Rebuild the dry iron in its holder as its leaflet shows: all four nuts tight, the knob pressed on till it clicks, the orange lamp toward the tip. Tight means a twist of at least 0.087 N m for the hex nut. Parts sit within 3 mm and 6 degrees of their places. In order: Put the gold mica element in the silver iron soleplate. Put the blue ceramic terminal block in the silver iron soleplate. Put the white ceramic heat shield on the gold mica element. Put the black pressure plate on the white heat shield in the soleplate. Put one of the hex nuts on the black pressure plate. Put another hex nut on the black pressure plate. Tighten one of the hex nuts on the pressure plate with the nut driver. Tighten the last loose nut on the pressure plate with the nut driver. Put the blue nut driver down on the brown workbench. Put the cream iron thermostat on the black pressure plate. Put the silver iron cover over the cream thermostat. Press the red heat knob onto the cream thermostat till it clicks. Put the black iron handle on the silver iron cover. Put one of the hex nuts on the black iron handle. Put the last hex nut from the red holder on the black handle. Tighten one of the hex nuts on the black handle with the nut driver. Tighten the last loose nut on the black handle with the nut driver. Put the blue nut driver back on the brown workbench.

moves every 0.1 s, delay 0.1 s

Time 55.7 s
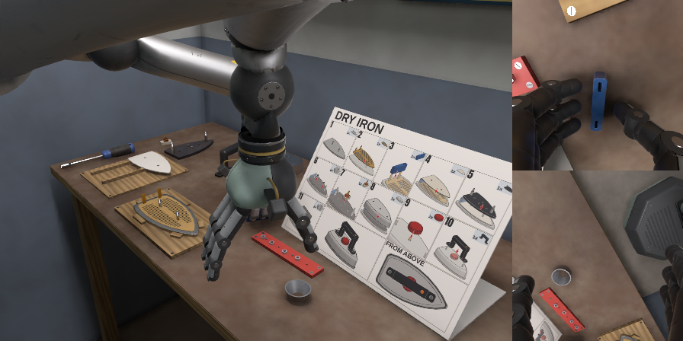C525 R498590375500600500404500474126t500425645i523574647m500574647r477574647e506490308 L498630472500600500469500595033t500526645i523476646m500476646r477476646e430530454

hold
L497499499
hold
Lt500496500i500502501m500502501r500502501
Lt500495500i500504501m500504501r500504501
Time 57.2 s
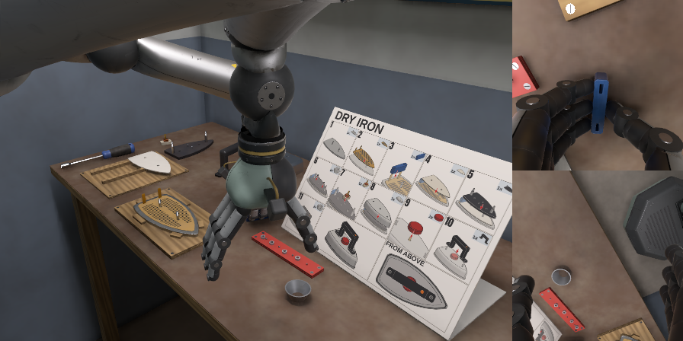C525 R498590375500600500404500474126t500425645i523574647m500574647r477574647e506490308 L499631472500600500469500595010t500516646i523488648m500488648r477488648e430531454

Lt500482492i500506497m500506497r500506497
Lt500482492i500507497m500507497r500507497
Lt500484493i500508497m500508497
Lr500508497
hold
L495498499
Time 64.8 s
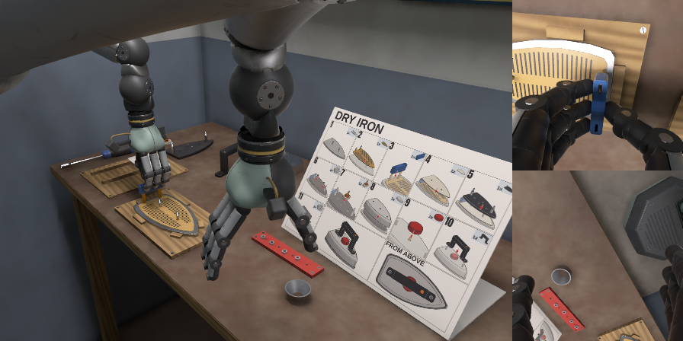C525 R498590375500600500404500474126t500425645i523574647m500574647r477574647e506491308 L432619488505600493434508575008t500514644i523488647m500488647r477488647e365516512

L499503500
hold
hold
L500502499500501501500
L499502499500502501500
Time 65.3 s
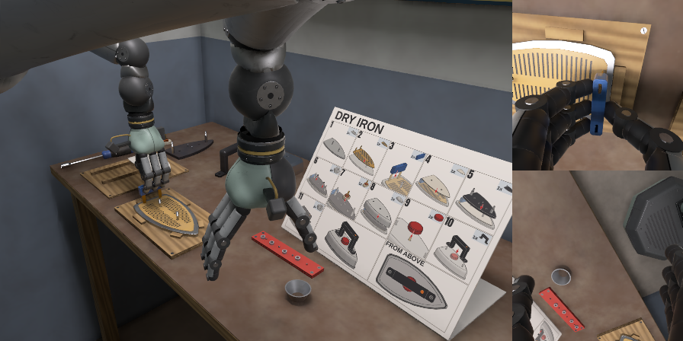C525 R498590375500600500404500474126t500425645i523574647m500574647r477574647e506491308 L432620488505600493434508575008t500514644i523488647m500488647r477489647e365516512

L499502499500503500500
hold
L499499499500501500500
L499500500
hold
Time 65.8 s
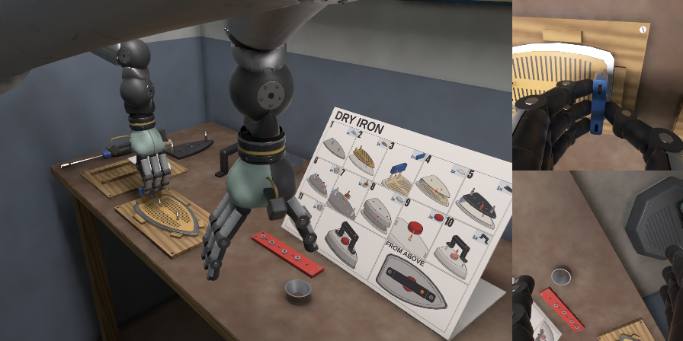C525 R498590375500600500404500474126t500425645i523574647m500574647r477574647e506491308 L432621488504600493437508577008t500514644i523488647m500488647r477488647e365516512

L499501500500499500500
hold
hold
hold
L499505500500499500500
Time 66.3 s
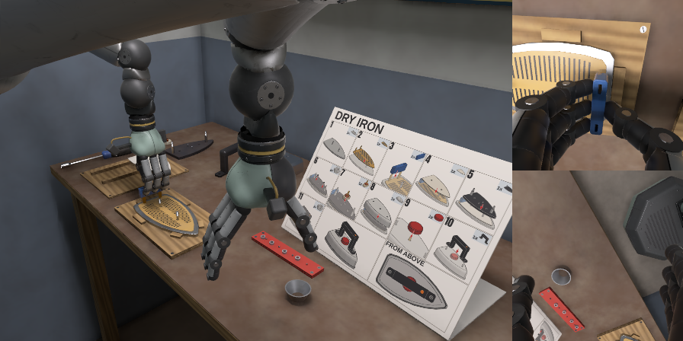C525 R498590375500600500404500474126t500425645i523574647m500574647r477574647e506491308 L432621488504600493436508577008t500514644i523488647m500488647r477488647e366517512

L500512500500498500500
L499512500t500486494i500509496m500509496r500509496
L498508500
L498503500
L499500500
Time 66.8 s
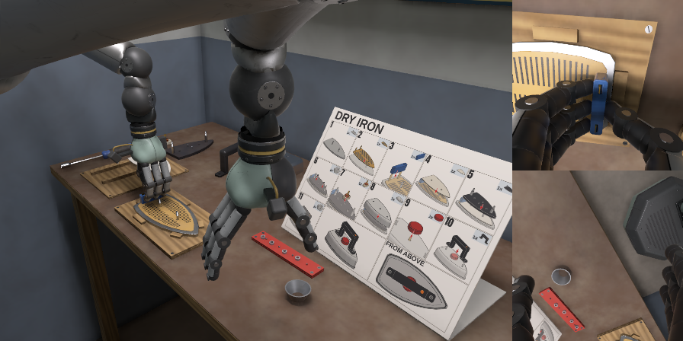C525 R498590375500600500404500474126t500425645i523574647m500574647r477574647e506491308 L432626488504600493435508575008t500514644i523489647m500489647r477488647e366519511

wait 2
Lt500489496i500506497m500507497r500507497
Lt500496499i500502499m500502499r500502499
Lt500501500i500499500m500499500r500499500
hold
Lt500501500i500499500m500499500
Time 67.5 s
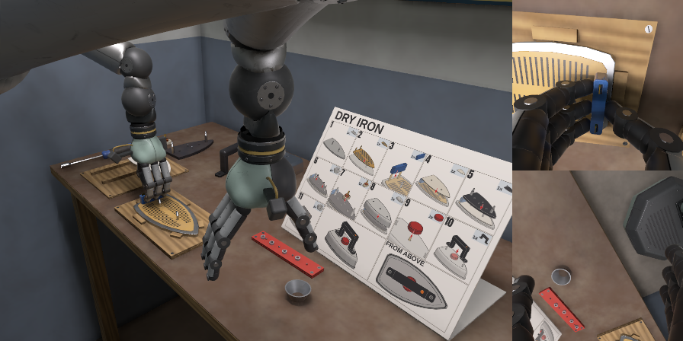C525 R498590375500600500404500474126t500425645i523574647m500574647r477574647e506491308 L432626488504600493435508575010t500515645i523488647m500487647r477487647e366519511

Li500499500r500499500
Lt500503500i500497500m500497500r500497500
Lt500508500i500493500m500493500r500492500
Lt500511500i500490500m500490500r500490500
Lt500508500
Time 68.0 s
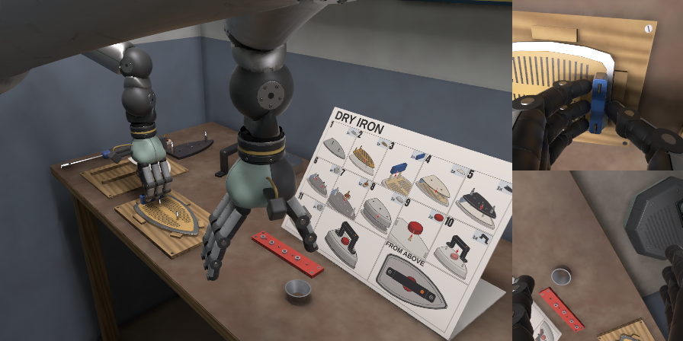C525 R498590375500600500404500474126t500425645i523574647m500574647r477574647e506491308 L432626488504600493435508575017t500518645i523484647m500484647r477484647e366519511

Lt500504500
hold
L499498499
L499491499501500500500
L499482499502500501500
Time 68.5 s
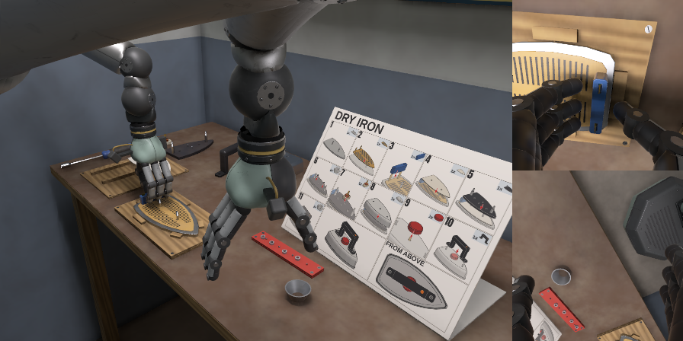C525 R498590375500600500404500474126t500425645i523574647m500574647r477574647e506491308 L432625488504600493435508575032t500525645i523476647m500476647r477476647e366519511

L499473499503499502500e507483500
L500469498504500503500
R499499499 L500473499504500503500
L499482499
L499490499501500501500
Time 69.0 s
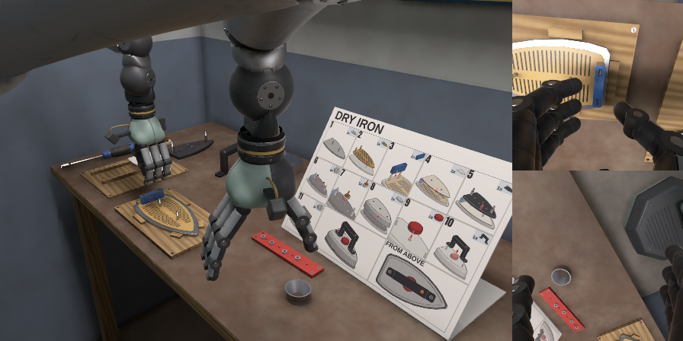C525 R498590375500600500404500474126t500425645i523574647m500574647r477574647e506491308 L432612488501600500434501575032t500525645i523476647m500476647r477476647e368511511

hold
hold
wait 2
Lt500507503i500493502m500493502r500489502
Lt500523505i500477504m500477504r500466503
Lt500540502i500465502m500465502r500438492
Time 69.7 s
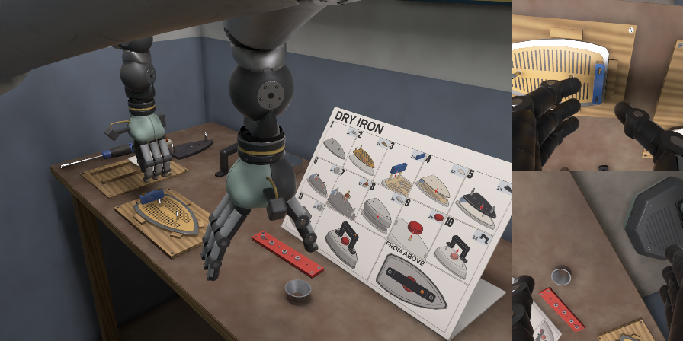C525 R498590375500600500404500474126t500425645i523574647m500574647r477574647e506491307 L432611488500600500434500575038t500528646i523473648m500472648r477470648e369510511

Lt500540499i500458498m500458498r500435481
Lt500532496i500470496m500470496
Lt500520495m500483496r500480487
Lr500492493
Lt500504498
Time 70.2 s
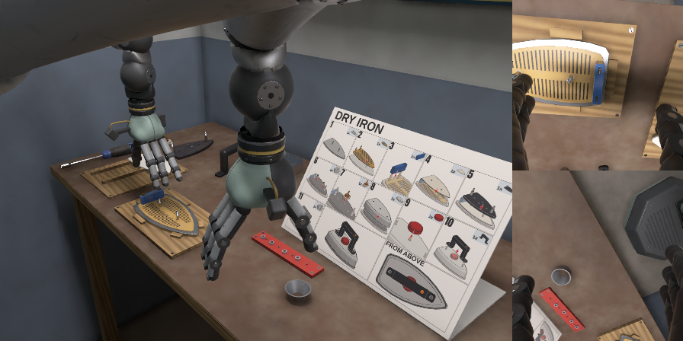C525 R498590375500600500404500474126t500425645i523574647m500574647r477574647e506491307 L432611488500600500434500575126t500573646i523428647m500427647r477401632e369510511

L499499502500501500500t500500499i500501499m500501499
L497499510500507500500t500496500i500504500m500505500
L494500520500515500500t500493500i500508500m500508500
L492501532500524500500t500490500i500509500m500510500
L490502542500531500500t500490500i500510500m500510500
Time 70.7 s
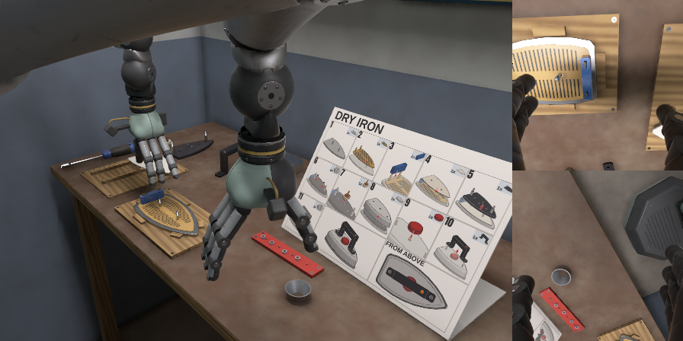C525 R498590375500600500404500474126t500425645i523574647m500574647r477574647e506491307 L431611494500600500447500585119t500569646i523433647m500433647r477398629e367510512

L487502547500535500500t500492499i500503499m500504499e486494502
L486501548500537499500t500498500i500504500m500504500e488492501
L485502549500537500500e491493501
L486502549500538500500t500500499m500502500e498495500
L487503548501538500500t500498499e500496500
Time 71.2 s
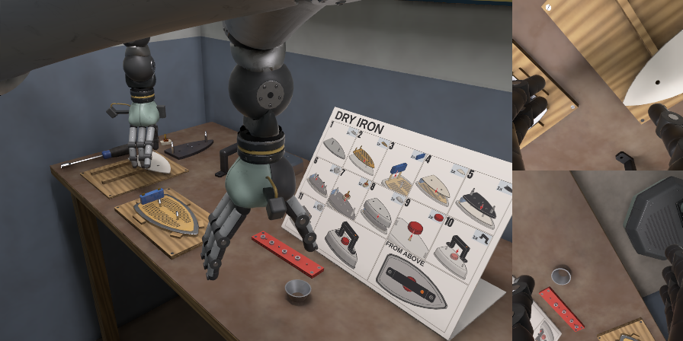C525 R498590375500600500404500474126t500425645i523574647m500574647r477574647e506491307 L424612520499600499512501599104t500562646i523441647m500441647r477398629e360506513

L488501547501537499500t500498500i500503500m500503500r500501501e505498499
L488501545500535500500t500500499i500500499m500500499r500499500e506504500
L488500542501532500500t500498500i500501500m500501500e506510500
L490501531501524500500t500499500i500499500m500499500e506510500
L493501519501516500500
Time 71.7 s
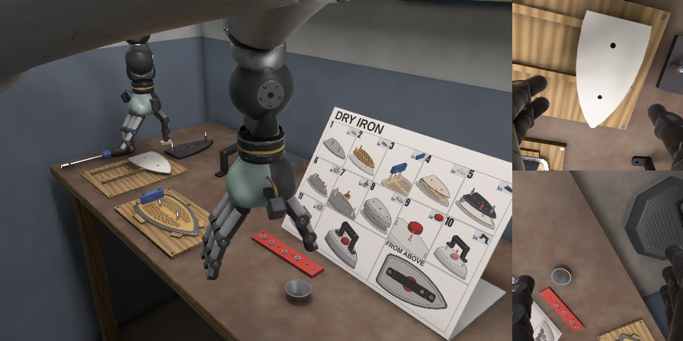C525 R498590375500600500404500474126t500425645i523574647m500574647r477574647e506491307 L418614545500600500569501572100t500560645i523442647m500443646r477397629e361507512

L498499508501509499500
hold
L499499499500500500500
hold
hold
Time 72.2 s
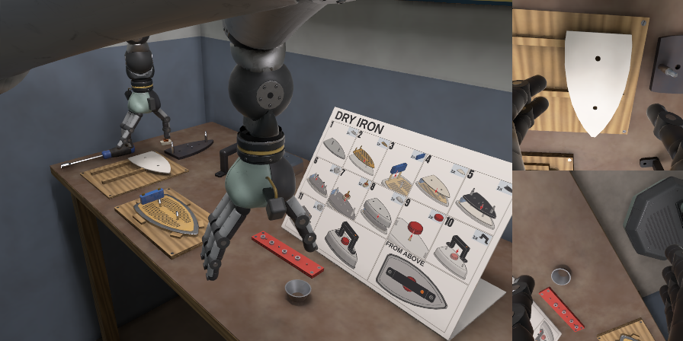C525 R498590375500600500404500474126t500425645i523574647m500574647r477574647e506491307 L417614549500600500577500564100t500560645i523442647m500442646r477399630e361508512

hold
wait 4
L500509497500499500500
L501519495
L501525495500499500500
L501526496
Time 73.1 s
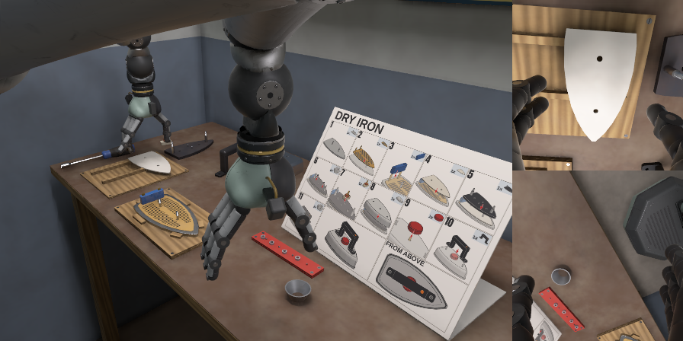C525 R498590375500600500404500474126t500425645i523574647m500574647r477574647e506491307 L418618548500600500576500565100t500560645i523442647m500442646r477399630e362511512

L499523497501499500500
L499517498
L499511499
L499507499
hold
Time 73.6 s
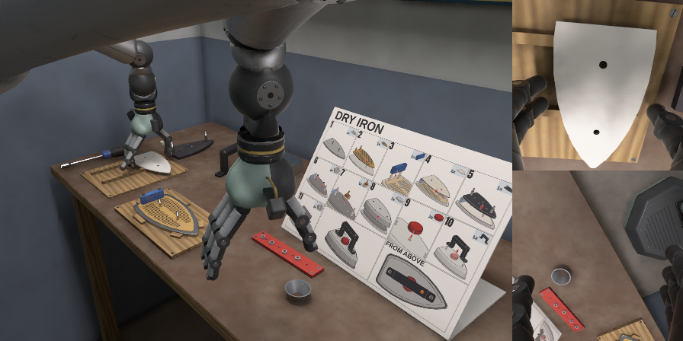C525 R498590375500600500404500474126t500425645i523574647m500574647r477574647e506491307 L418629547500600500575500566100t500560645i523442647m500442646r477399630e365517512

hold
Lt500498500i500501500m500502500r500499499
Lt500494500i500505500m500506500
Lt500491500i500508500m500509500
Lt500489500i500511500m500506500
Li500505500m500506500
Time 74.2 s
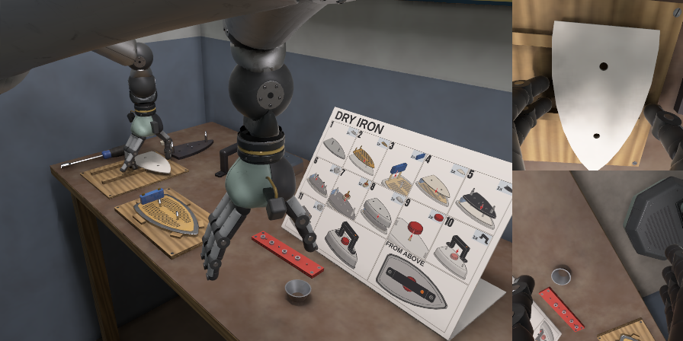C525 R498590375500600500404500474126t500425645i523574647m500574647r477574647e506491307 L418630547500600500575500566091t500556645i523446647m500447646r477399631e365518512

Lt500501500i500500499m500501500
Li500503500m500503500r500499499
Lt500501500r500502502
Lt500496500i500506500m500507500r500504503
Lt500495500r500505504
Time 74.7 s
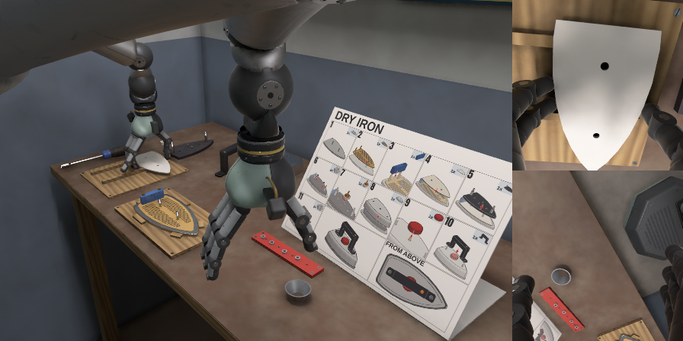C525 R498590375500600500404500474126t500425645i523574647m500574647r477574647e506491307 L418630547500600500575500566085t500554645i523450646m500452646r477401632e365518512

Lt500494500
Lr500501501
hold
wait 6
L499496499
L500493500
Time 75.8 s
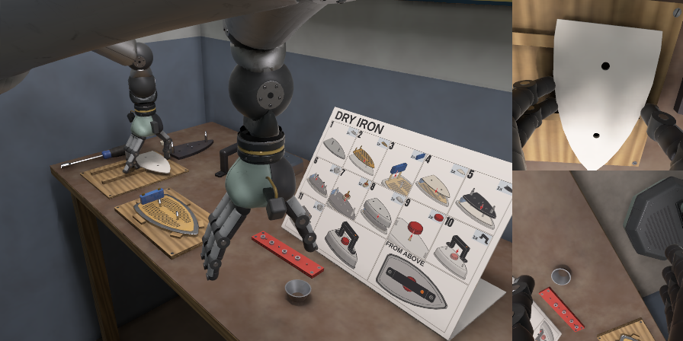C525 R498590375500600500404500474126t500425645i523574647m500574647r477574647e506491307 L418630547500600500575500566083t500554645i523451646m500453646r477406637e365518512

L500491500
L499491499
L499492499
L499493499
L499495499
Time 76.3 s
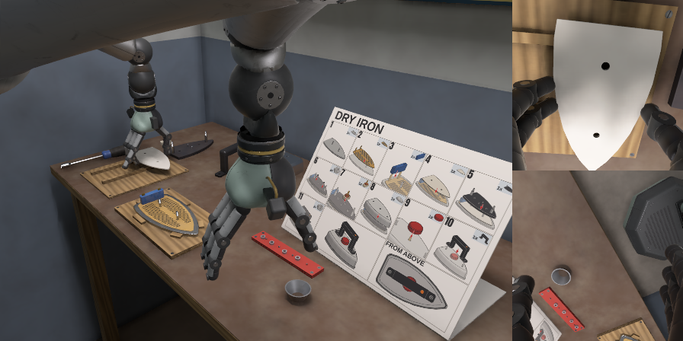C525 R498590375500600500404500474126t500425645i523574647m500574647r477574647e506491307 L418627547500600500575500566083t500554645i523451646m500453646r477406637e364516512

hold
L499499499
hold
L499497499
L499487499
L501476496
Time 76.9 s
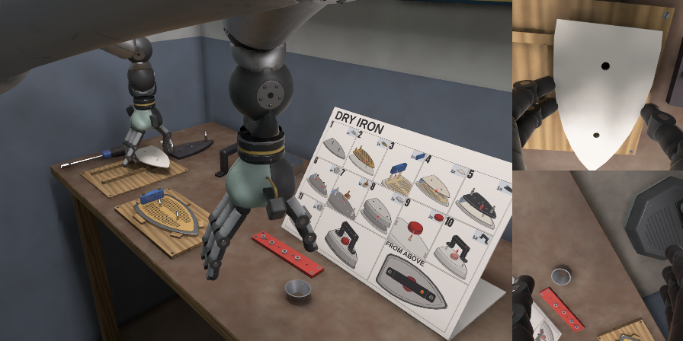C525 R498590375500600500404500474126t500425645i523574647m500574647r477574647e506491307 L418625547500600500575500566083t500554645i523451646m500453646r477406637e364515512

L506471482
L511473467
L516483455
L518494449e507495499
L519500446499499500500
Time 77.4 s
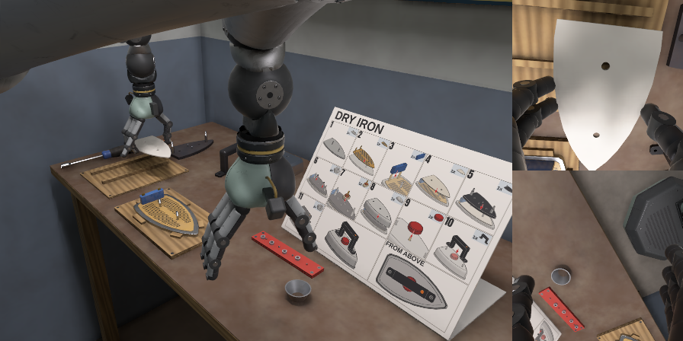C525 R498589375500600500404500474126t500425645i523574647m500574647r477574647e506491307 L422613535500600501575499566083t500553645i523451646m500453646r477406637e360508513

L518502448
L517502448
L517500449
L518499449
Re500500502 L518498449e528501494
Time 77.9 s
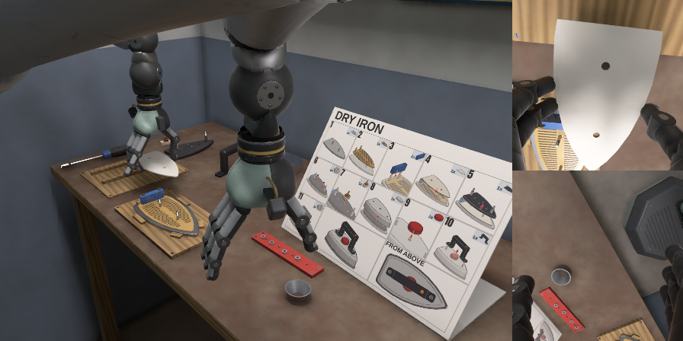C525 R498590375500600500404500474126t500425645i523574647m500574647r477574647e506491308 L432614506500600500574500567083t500553645i523451646m500453646r477406637e367509512

L518499449e531500492
L519500449499499500500
L518501451
L515504457
L510510472
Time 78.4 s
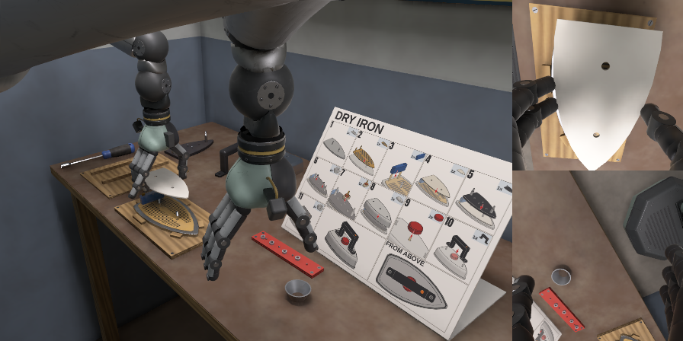C525 R498590375500600500404500474126t500425645i523574647m500574647r477574647e506490308 L442614478500600499574501568083t500553645i523451646m500453646r477406637e383511507

L503515487
L499510497
L498503500500500499500
hold
hold
